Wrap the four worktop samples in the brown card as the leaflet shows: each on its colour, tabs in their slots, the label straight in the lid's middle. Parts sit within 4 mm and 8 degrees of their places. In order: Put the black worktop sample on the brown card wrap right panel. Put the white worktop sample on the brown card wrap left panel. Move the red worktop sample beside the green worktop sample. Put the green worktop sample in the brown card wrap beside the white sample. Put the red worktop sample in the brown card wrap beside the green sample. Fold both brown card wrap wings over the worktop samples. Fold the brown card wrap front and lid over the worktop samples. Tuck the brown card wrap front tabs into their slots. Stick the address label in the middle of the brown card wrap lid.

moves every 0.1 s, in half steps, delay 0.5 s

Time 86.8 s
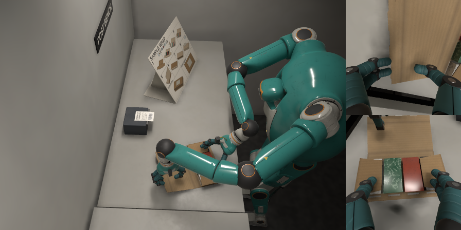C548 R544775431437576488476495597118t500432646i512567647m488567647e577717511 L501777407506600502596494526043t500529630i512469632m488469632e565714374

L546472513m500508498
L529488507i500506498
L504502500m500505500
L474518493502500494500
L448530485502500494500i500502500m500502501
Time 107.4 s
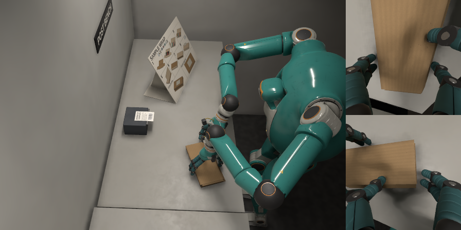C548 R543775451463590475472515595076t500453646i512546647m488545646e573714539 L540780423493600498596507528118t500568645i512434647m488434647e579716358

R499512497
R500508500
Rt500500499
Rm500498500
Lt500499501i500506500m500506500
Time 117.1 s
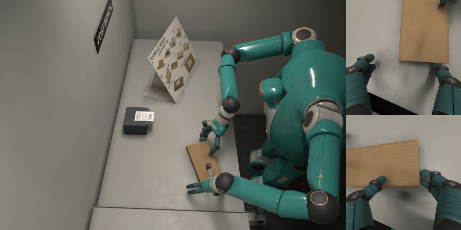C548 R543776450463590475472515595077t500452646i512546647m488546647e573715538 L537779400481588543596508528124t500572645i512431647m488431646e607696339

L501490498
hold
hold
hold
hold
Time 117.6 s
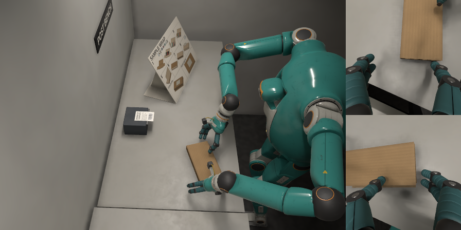C548 R543773452463590475472515595077t500452646i512546647m488546647e573714540 L538773398480588543596508528121t500569646i512431647m488431646e608690339

hold
Lt500501500i500499500m500499501
Lt500503500i500497500m500497501
Lt500504500i500496500m500496500
Lm500497500
Lt500502500i500498500
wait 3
R499488502501500503500t500494500i500507500m500507500 L493486500501498498500t500491500i500509500m500508500
R498472503502496504500 L482470498504494498500t500488500i500512500m500512500
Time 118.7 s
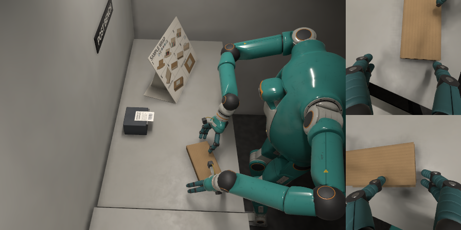C548 R543773452463590475472515595077t500452646i512546647m488546647e573713540 L538773398480588543596508528126t500575646i512426647m488426647e609689339

R498458511505488510500t500494500 L456460498509484494500t500489500i500512500m500511500
R495454518507482514500 L433458500514474490500t500491499i500511499m500511499
R490468530510480518500 L419458505515470488500t500493500i500511500m500511500
R482488539511478519500 L414458509515470488500t500494500i500511500m500511500
R478510545513476520500 L414460516515468488500t500494500i500512500m500512500
R471522548513476520500 L413462520513468487500t500494500i500512500m500512500
R466524549512478518500 L414464526513468487500t500493500i500512500m500512500e437522535
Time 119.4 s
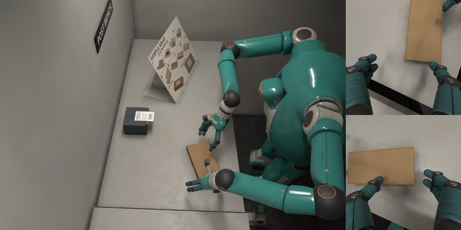C548 R543768453461589476468512594088t500447646i512552647m488552647e572710541 L533767397479587545594505534110t500564646i512437647m488437647e607689339

R463516543511480516500 L417466530513468487500t500492500i500512500m500512500
R469506530509484513500 L420468532511466486500t500491500i500512500m500512500
R478498519506490509500 L422470536510466488500t500491500i500512500m500512500
L426474538512468489500t500491500i500512500m500512500
R496500502 L429476540512468489500t500491500i500510500m500507500
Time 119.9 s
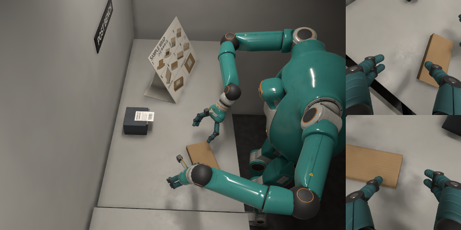C548 R537766463450583476448494586090t500446646i512552647m488553647e573705551 L510756400476583550580487559084t500555646i512453647m488453647e594700344

L432478542510466488500t500489500i500505500m500505500
L435478546510466488500t500488500i500504500m500504500
L439482546510466488500t500487500i500502500
L444484547509466489500t500497499i500504499m500504499
L449486550509466489500t500491497i500508498m500509498
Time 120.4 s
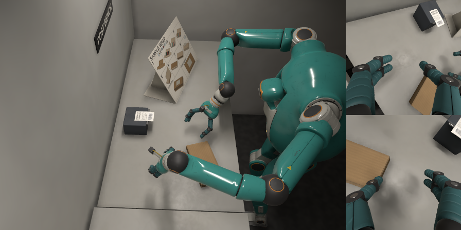C548 R530767470445580475440483578090t500446646i512552647m488553647e574703557 L489748410471581552556470577055t500543646i512470647m488470647e577704357

L453490551509466489500t500496499i500502500m500502500
L458492551509466489500t500491498i500504499m500504499
L464494553509466489500t500500501i500496501m500496501
L470496554511464490500
L475498553509464489500i500496501
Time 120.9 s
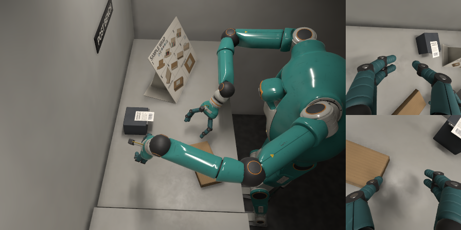C548 R530768470445580475440483578090t500446646i512552647m488553647e574703557 L471742422465579550525457587033t500527646i512477647m488477647e564703372

L481500552509464489500
L485504552508466491500
L491508554510466492500
L499508554510464492500
L505510555509464494500
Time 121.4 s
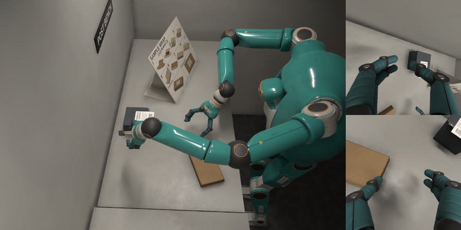C548 R530768470445580475440483578090t500446646i512552647m488553647e574703557 L460740436458579545492448585026t500522645i512479646m488479646e556701386

L510512554509464494500
L517518554509464494500
L523520553509462494500
L529522552509462494500
L535524553508464495500
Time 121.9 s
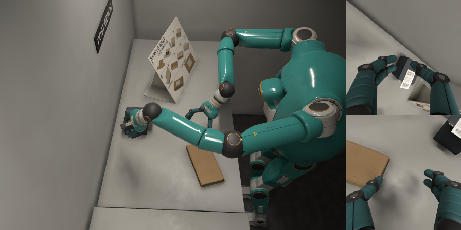C548 R530768470445580475440483578090t500446646i512552647m488553647e574703557 L457742450451579537461443572029t500524645i512478647m488478647e553700396

L543528551508464495500
L550530551508462495500
L557532549507462497500
L561534549507464500500
L567536548507464500500
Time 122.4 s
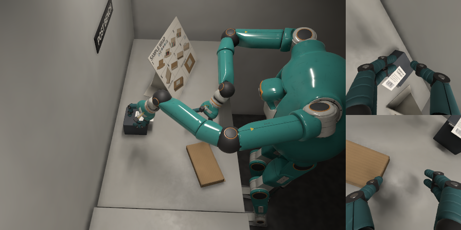C548 R530768470445580475440483578090t500446646i512552647m488553647e574703557 L462746465445579526437440550029t500524645i512478647m488478647e551701401

L567536543506466499500
L555528533504474500500
L536518521503482499500
L518510509
L506504502500498500500
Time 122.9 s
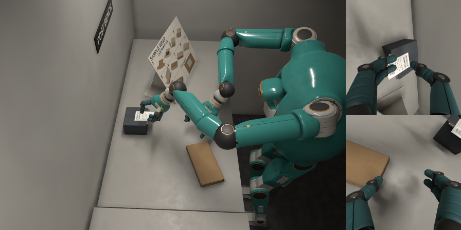C548 R530768470445580475440483578090t500446646i512552647m488553647e574703557 L476754478440579512424439522029t500524645i512478647m488478647e551705408

hold
hold
hold
hold
L497500501
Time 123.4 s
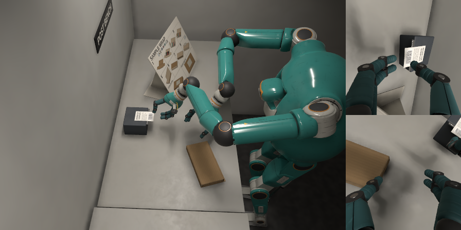C548 R530768470445580475440483578090t500446646i512552647m488553647e574703557 L488760486439579502421439503029t500524645i512478647m488478647e551710415

hold
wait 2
L490512501
L479522503
R500500500 L475524503
L475518503i500501500m500501500
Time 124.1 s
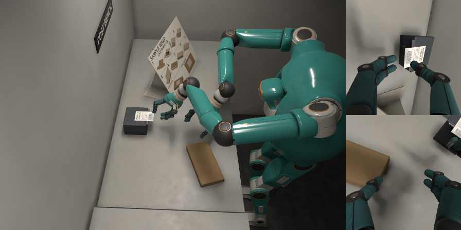C548 R530768470445580475440483578090t500446646i512552647m488553647e574703557 L488760486438579502421438503029t500524645i512478647m488478647e551710415

L474510500i500501500m500501500
L474504500t500498500i500502500m500502500
L474500500
L477502502t500498500i500503500m500503500
L484500502i500501500m500501500
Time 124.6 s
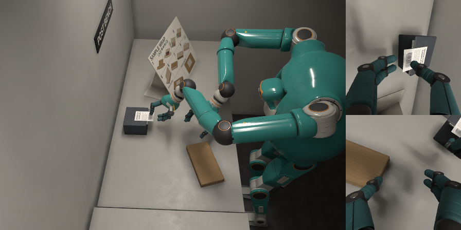C548 R530768470445580475440483578090t500446646i512552647m488553647e574703557 L483764486438579502421438503029t500524645i512478647m488478647e552712417

Lt500498500i500502500m500502500
L497498501t500499500
Lt500498500i500502500m500502500
L500500500t500498500i500503500m500503500
Lt500496500i500504500m500504500
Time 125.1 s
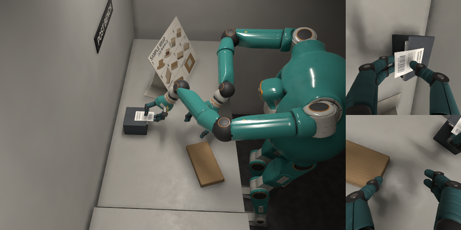C548 R530768470445580475440483578090t500446646i512552647m488553647e574703557 L477766487439579502421439503025t500522645i512480647m488480647e552712421

Lt500498500i500501500m500501500
Lt500498499i500502499m500502499
Lt500498500i500501500m500501500
Li500502500m500502500
Lt500499500
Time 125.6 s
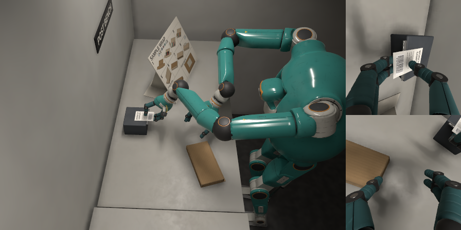C548 R530768470445580475440483578090t500446646i512552647m488553647e574703557 L477765487438579502421438503020t500519645i512483646m488483646e552712422

L502500501t500499500i500502500m500502500
Li500501500m500501500
Lt500498500i500501500
L503500499t500501500i500499500
L506500499t500499500i500502500m500502500
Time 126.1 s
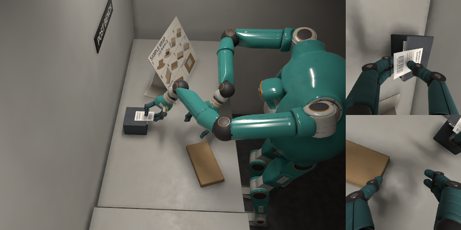C548 R530768470445580475440483578090t500446646i512552647m488553647e574703557 L477765487438579502421438503014t500516645i512485646m488485646e552712422

L510498499t500498500i500503500m500503500
L513498499t500497500i500504500m500504500
L510500499t500497500i500504500m500504500
Lt500497500i500504500m500504500
L500500500t500497500i500504500m500504500
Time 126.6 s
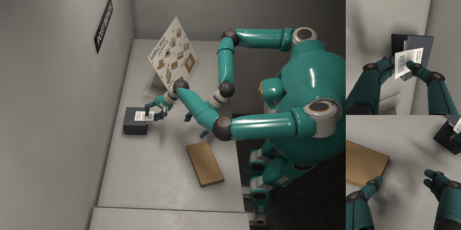C548 R530768470445580475440483578090t500446646i512552647m488553647e574703557 L477765487438579502421438503012t500515645i512486646m488486646e552712422

Lt500497501i500505500m500504500
Lt500497501m500504500
Lt500496500i500503500
Lt500499500i500501500m500501500
L497494501t500498498i500501499m500502499
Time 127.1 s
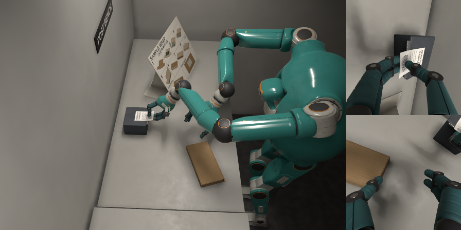C548 R530768470445580475440483578090t500446646i512552647m488553647e574703557 L479765486438579502421438503003t500511645i512491646m488491646e552712420

L497486501
L494480501t500496499i500503499m500504499
L492478502m500503499
L492472502
L492468502
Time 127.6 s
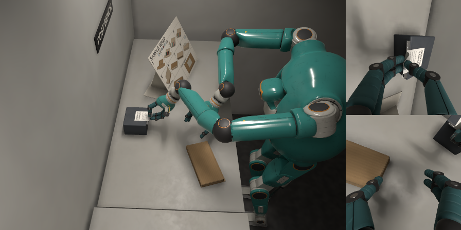C548 R530768470445580475440483578090t500446646i512552647m488553647e574703557 L479765486438579502421438503000t500509646i512494647m488494647e552712420

L492468502
L494466501
L497464501
L498460499
L503458499
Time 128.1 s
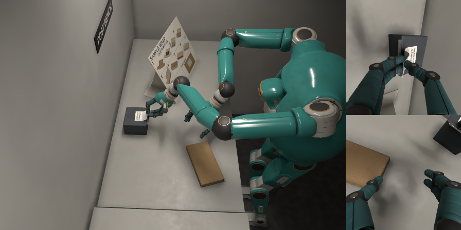C548 R530768470445580475440483578090t500446646i512552647m488553647e574703557 L477759486438579502421438503000t500509646i512495647m488494647e551709421

L506458499
L506474499
L502490501
hold
hold
